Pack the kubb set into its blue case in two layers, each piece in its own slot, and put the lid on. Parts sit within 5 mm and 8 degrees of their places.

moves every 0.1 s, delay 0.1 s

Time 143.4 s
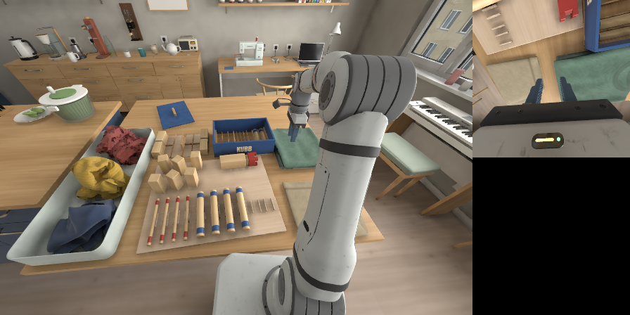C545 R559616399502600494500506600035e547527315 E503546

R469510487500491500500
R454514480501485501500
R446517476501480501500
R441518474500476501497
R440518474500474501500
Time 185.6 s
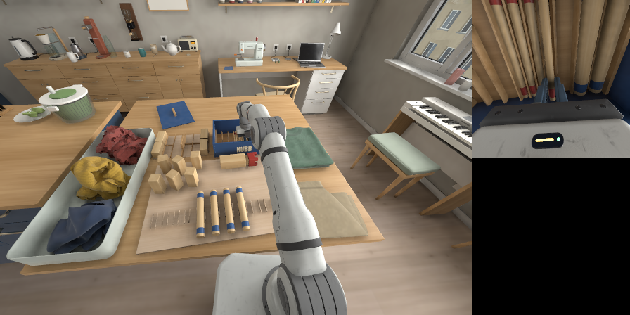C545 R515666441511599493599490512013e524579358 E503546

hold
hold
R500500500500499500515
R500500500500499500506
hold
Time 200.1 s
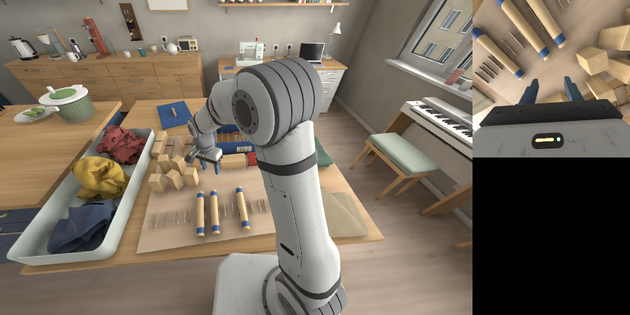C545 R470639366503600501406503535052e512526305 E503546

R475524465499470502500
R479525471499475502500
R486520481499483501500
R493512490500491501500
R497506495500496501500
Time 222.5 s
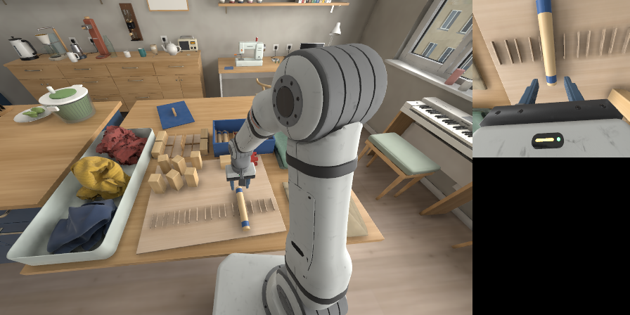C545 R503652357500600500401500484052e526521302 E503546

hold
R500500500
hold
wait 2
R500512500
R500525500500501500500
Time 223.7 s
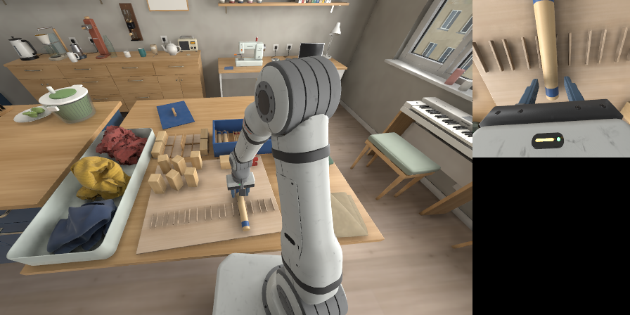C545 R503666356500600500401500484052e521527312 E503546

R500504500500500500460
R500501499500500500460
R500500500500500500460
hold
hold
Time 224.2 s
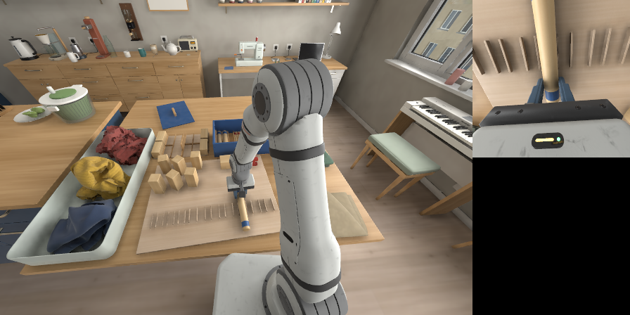C545 R503668356500600500401500484029e520528315 E503546

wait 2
R500484500500506500500
R500467501500513500500
R500458504500521500500
R499458508499529501500
R498462514498533501500
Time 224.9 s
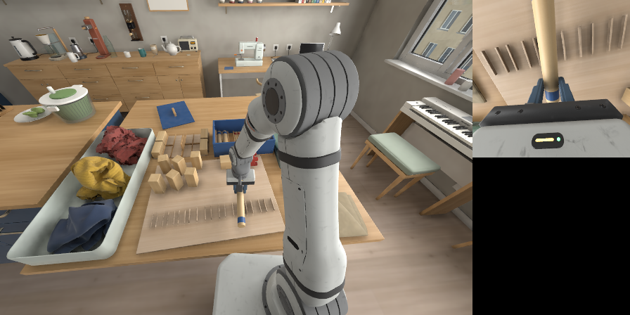C545 R503657357500600500400500502029e524523307 E503546

R498466517498533501500
R497472521498533500500
R497477524498533500500
R497482527498533501500
R496486528498533501500
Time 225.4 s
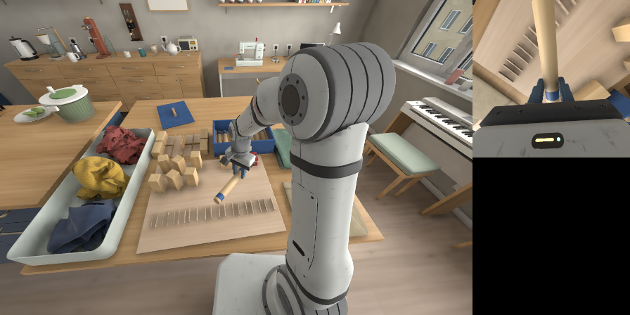C545 R502640367497600497420499560029e527521302 E503546

R496490529498533501500
R496493530498533501500
R496495530498533501500
R496496530497533501500
R496498530497533501500
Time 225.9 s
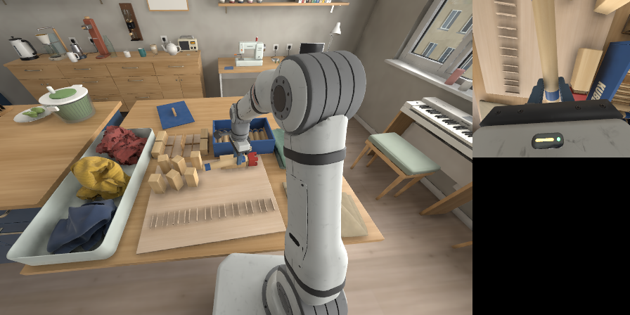C545 R499635382493600496469502595029e526525311 E503546

R496500530497533501500
R496500530497533501500
R496499530496533501500
R496499532496533501500
R496500532496532501500
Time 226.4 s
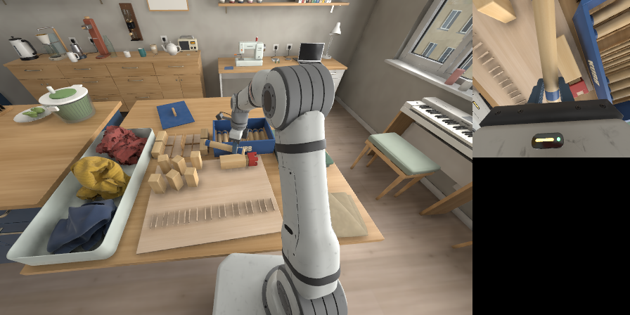C545 R497634399489599494530509595029e525533323 E503546

R496501533495532500500
R495500534495533500500
R494501536495533501500
R495501538495533501500
R495502542494532501500
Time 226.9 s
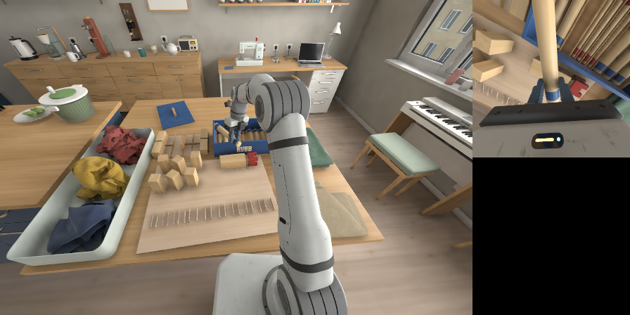C545 R494634417484598492579517559029e524545336 E503546

R495503543494531501500
R495505536495524500500
R496504527497516500500
R498502515499509500500
R499501506500504500500
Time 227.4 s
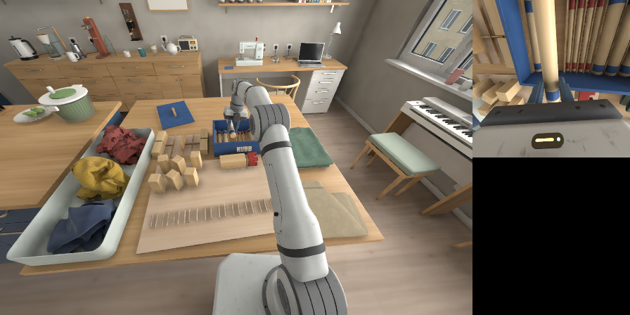C545 R491636436480598490597521514029e522566352 E503546

R500499501
hold
hold
hold
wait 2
R500511500
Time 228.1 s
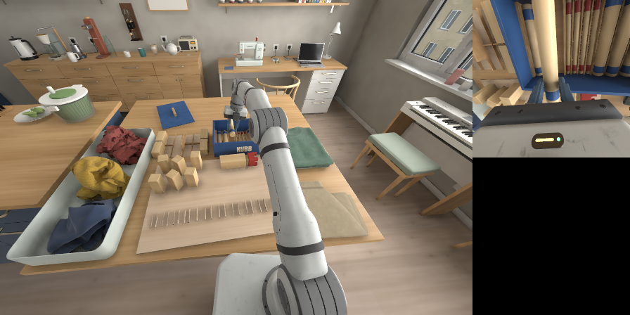C545 R491637438480598491597521510029e522569353 E503546

R500523500
R500534500
R500538500501500500500
R500537499
R500533500
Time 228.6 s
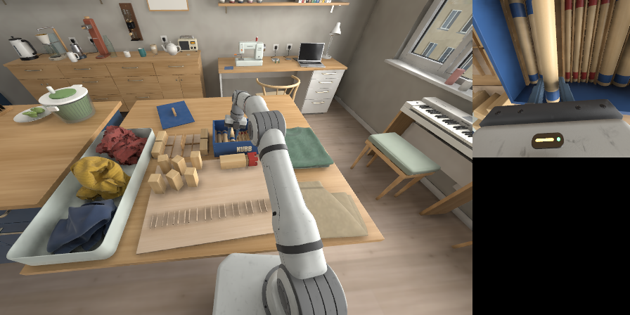C545 R491652438480598491597521510029e522572355 E503546

R500526500
R500520500
R500515499
R500511499
R500507500
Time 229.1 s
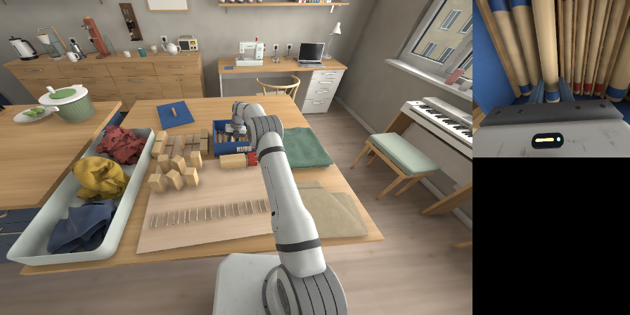C545 R491664438480598491597521510029e521577357 E503546

hold
hold
R500501500499500500514
R500501500499500500506
hold
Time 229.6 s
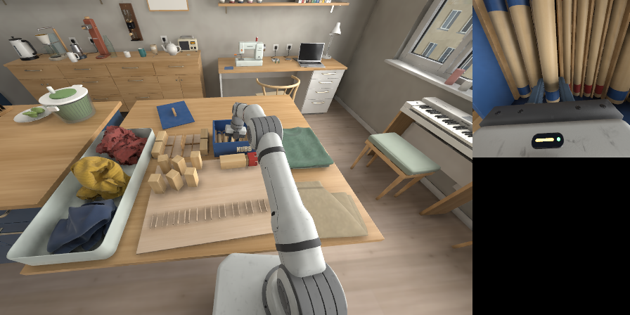C545 R491665438480598491597521510029e521578357 E503546

hold
R499499499
R499487500501500500500
R500471501504500499500
R502455502508500497500
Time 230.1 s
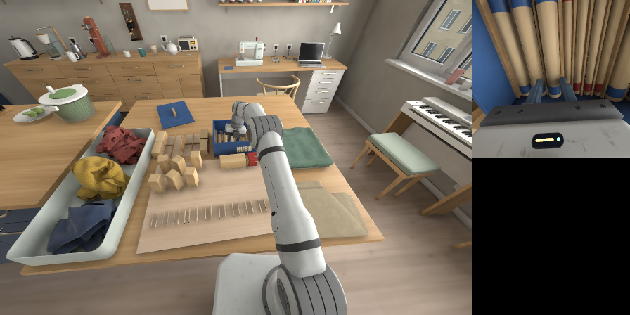C545 R491662438480598492597521510035e521577356 E503546

R503447503512501495495
R505443505515501494500
R509445506516501493500
R520455510516501493500
R530468513514501494500
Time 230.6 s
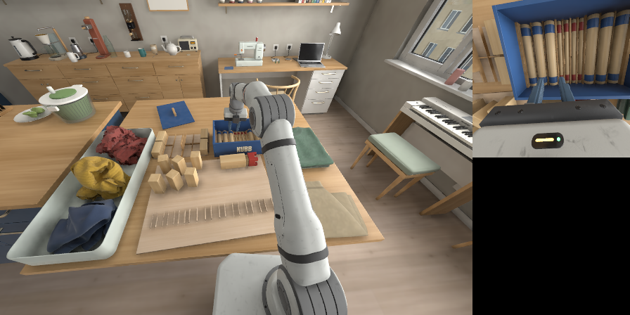C545 R494634441490598517599508512030e522555345 E503546

R532483513510500496500
R525494510506500498500
R513500506503500499500
R505501501
hold
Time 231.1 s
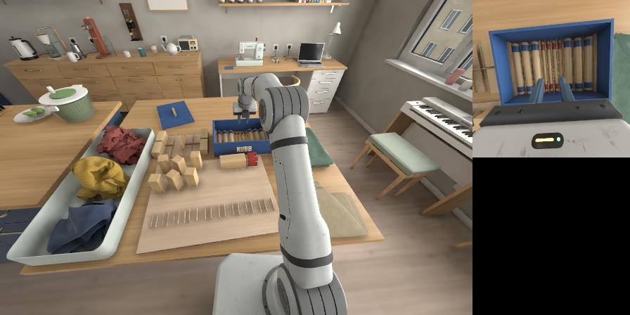C545 R506628446494595530599502512030e526548340 E503546

hold
hold
R500499501
Re500505499
R500499500e500509498
Re500511497
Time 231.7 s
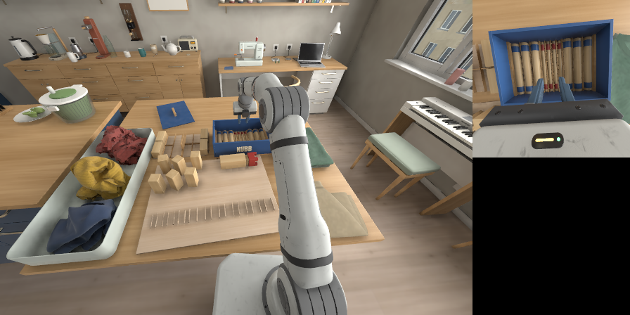C545 R506627446494595531599502512030e526548340 E503546

Re500513497
Re500515497
Re500516497
Re500517497
Re500517498
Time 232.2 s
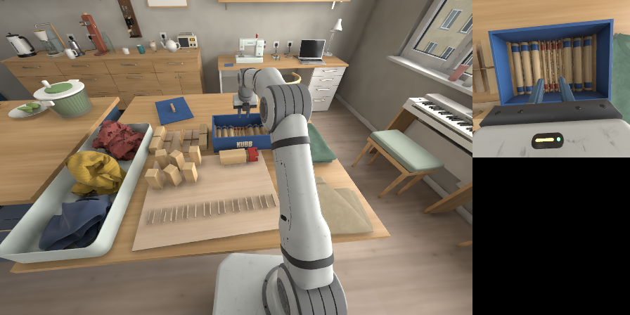C545 R506618446494595530599502512030e527546338 E503546

R500500500e500516498
R500500500e500513499
Re500511499
R500500500
hold
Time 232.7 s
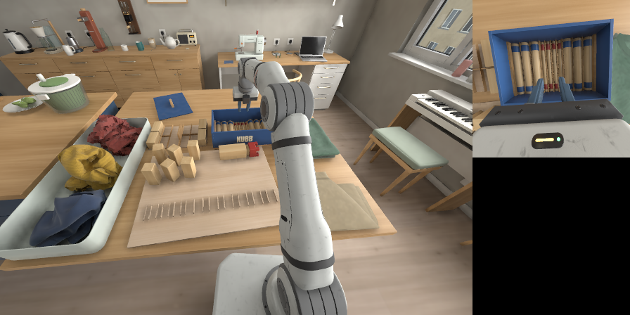C545 R506609446494595530599502512030e527545337 E503546

hold
hold
hold
hold
R486503498501501500500
R470507497503501500500
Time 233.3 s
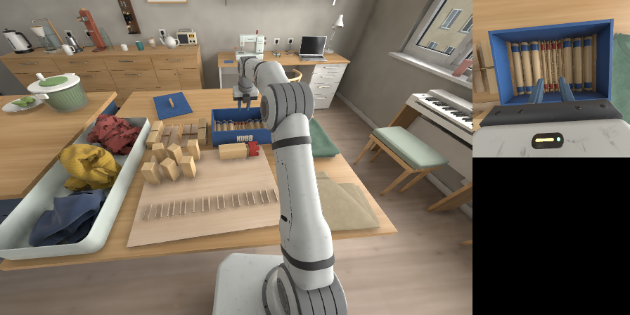C545 R506609446494595530599502512030e527545337 E503546

R455510496505500500500
R446512495506500500500
R442513494507500500500
R440513495508500500500
R441513495509500501500
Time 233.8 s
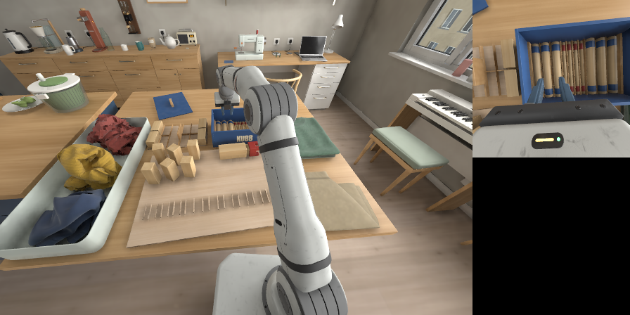C545 R482614443495592539599501511030e516545334 E503546

R440513495509500501500
R440513494509500501500
R440513495509500501500
R441513495509500501500
R441514495508500500500
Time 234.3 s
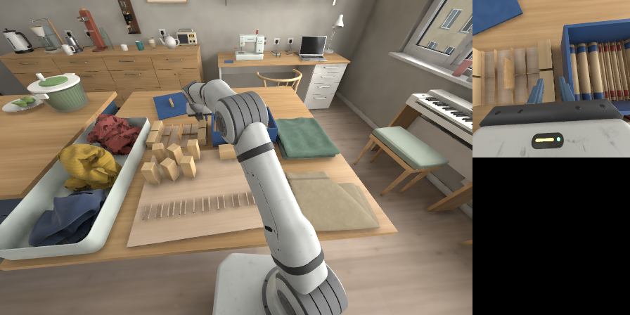C545 R450621440494585553599500511030e501550332 E503546

R442514496507500500500
R445514497507500501500
R457512498505500501500
R471508499503500501500
R486504500
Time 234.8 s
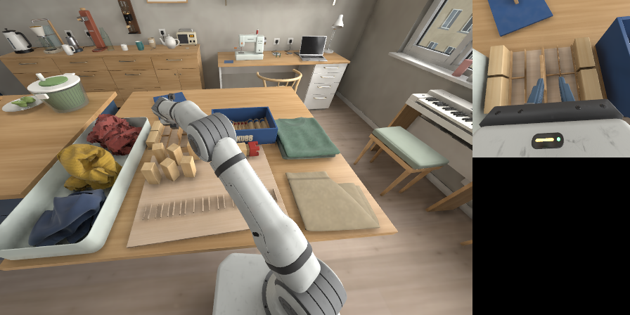C545 R422629438494578563599500510030e485563332 E503546

R495502500
hold
hold
R500500500
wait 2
R498514509500499500500
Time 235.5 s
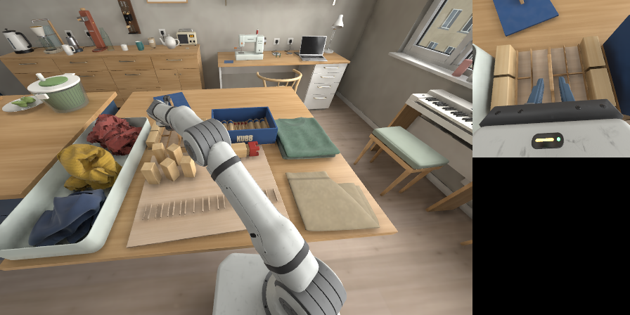C545 R417630438493577564599500510030e482566332 E503546

R497528518
R497533523500499499500
R497527521
R498521517
R499518514501500501470
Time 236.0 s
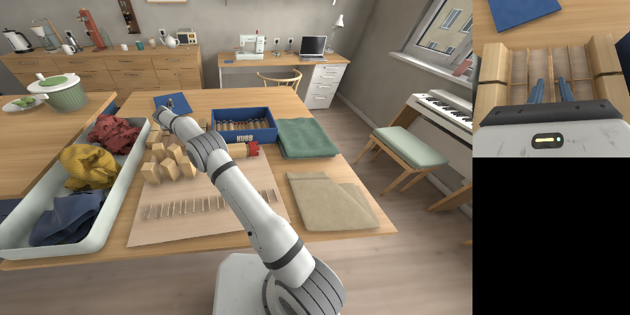C545 R416642446493577564599499512030e479582339 E503546

R499510509
R499503504
hold
hold
hold
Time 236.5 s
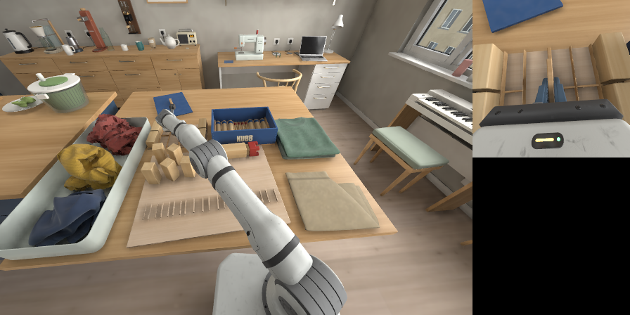C545 R415647450492576564599500512010e479591341 E503546

hold
R500483500500500499500
R500464500
R503446500
R507440499
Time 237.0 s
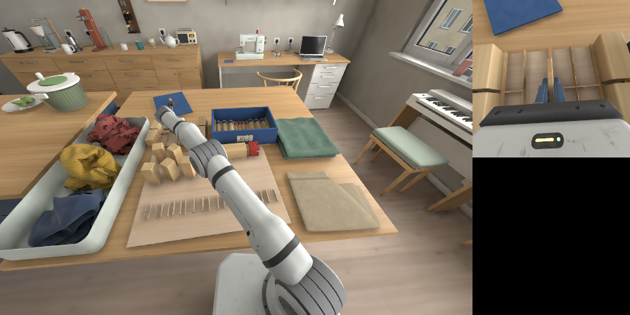C545 R416641450493577563599499512010e479590341 E503546

R514442500
R522447501
R533455502
R542463502
R548473501
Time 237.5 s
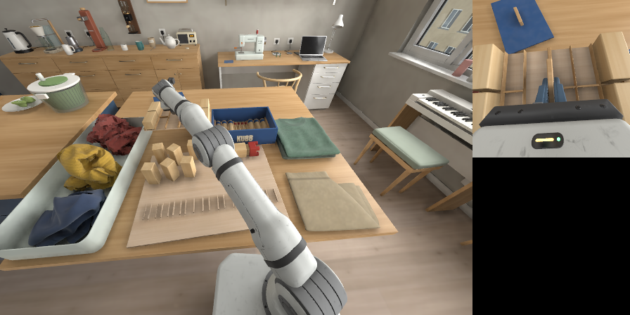C545 R425614451492577564599500512010e486573339 E503546

R552481500
R554490501
R555495502
R555497502
R554497501
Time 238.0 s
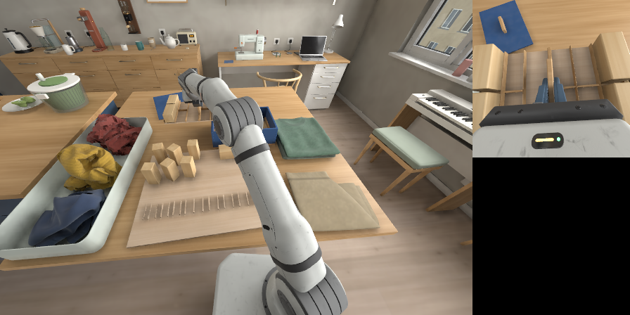C545 R452606453492576564599500512010e502552334 E503546

R555497501
R555499501
R555502502
R554504502
R553507502
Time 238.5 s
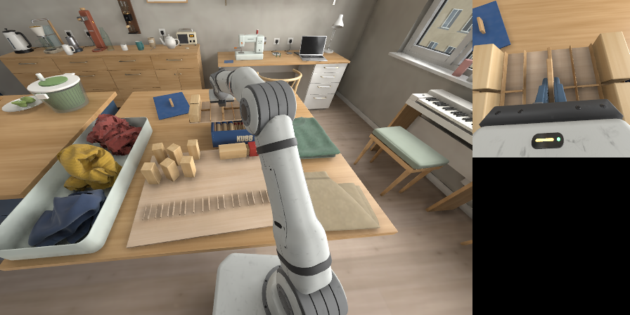C545 R482607455492576564599500512010e517542332 E503546

R550511501
R539513500
R526511500
R514506499
R506501499
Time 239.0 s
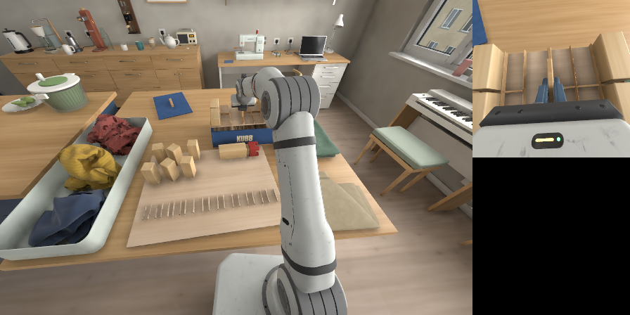C545 R504614457492576564599500512010e527540332 E503546

hold
R500497499
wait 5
R500497498
R500496498
hold
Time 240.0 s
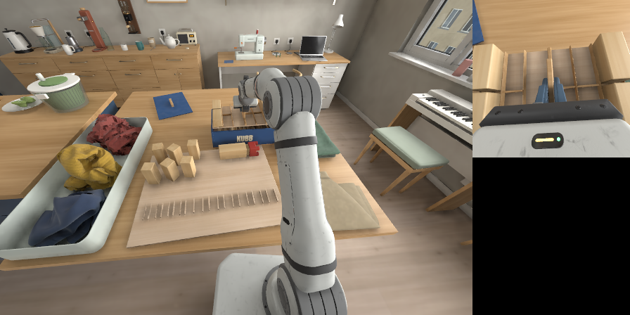C545 R506615457493576564599500512010e527540332 E503546

hold
hold
R502498501504500500500
R503500502508500499500
R502504501507500500500
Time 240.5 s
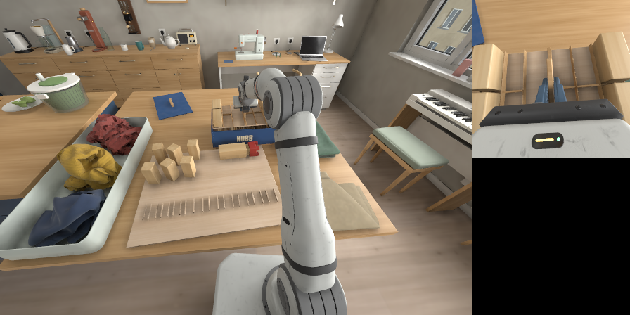C545 R506615457493574567599499512010e528540332 E503546

R499506499
R497504499
R496501498
R497501498500500501500
R499504498500500503500
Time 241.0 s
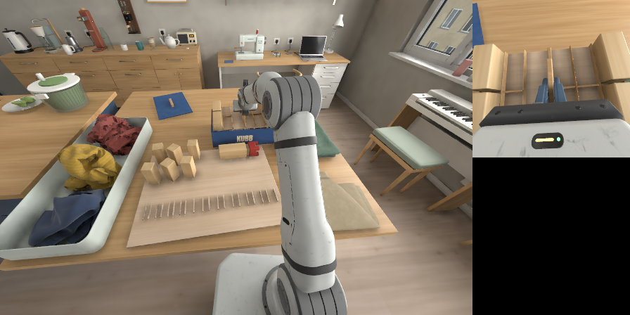C545 R506618458493571570599499511010e527540332 E503546

R500505495
R500503492499500500500
R499502494496500499500
R499506498493500500500
R500507500494500500500
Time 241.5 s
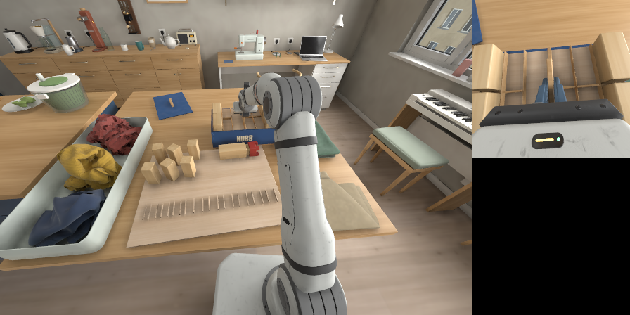C545 R506621456492574567599501511010e527540332 E503546

R500503500498500500500
R500500500
hold
hold
hold
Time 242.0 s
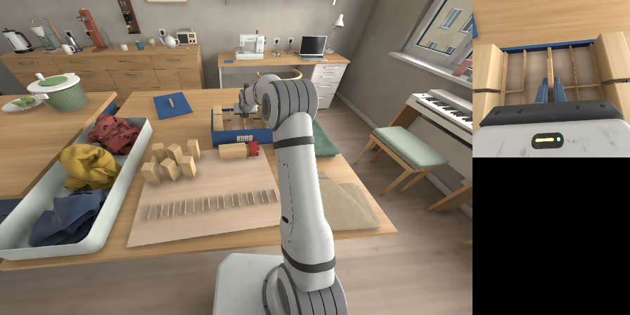C545 R506624457492576564599501511010e527543335 E503546

R500508500
R500520501
R500526500
R500522499
R500516499
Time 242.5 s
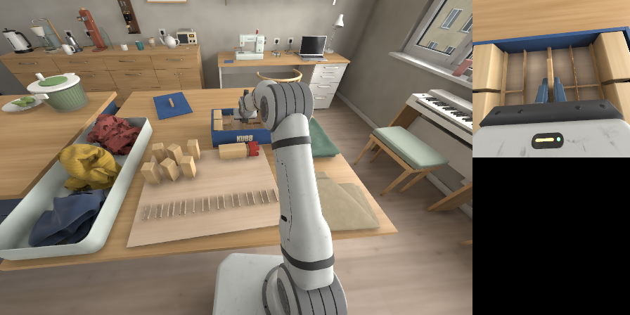C545 R506633457492576564599501511010e527545337 E503546

R499511499
R500505499
hold
hold
R500503500499499500514
R500503500499499500512
